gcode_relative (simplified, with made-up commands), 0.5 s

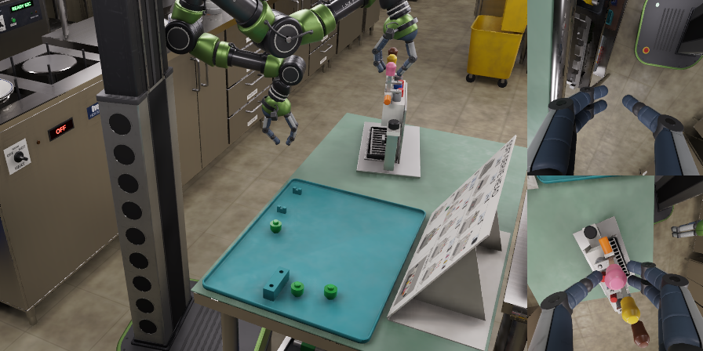R 560 192 1188, -11 -2 -99, -96 25 10, 34, tips 0 -27 146, 12 24 147, -12 25 146. L 250 228 910, 19 1 -98, -98 -4 -19, 20, tips 0 19 145, 12 -18 147, -12 -18 147. Base. Camera 594 -1400 1772, -21 83 -51, 97 24 0

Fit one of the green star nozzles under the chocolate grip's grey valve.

T1 G91 G1 X-2.7 Y-3.3 Z28.8
T2 G91 G1 X0.0 Y0.0 Z0.0 A0.0 B0.0 C0.0 S20.8
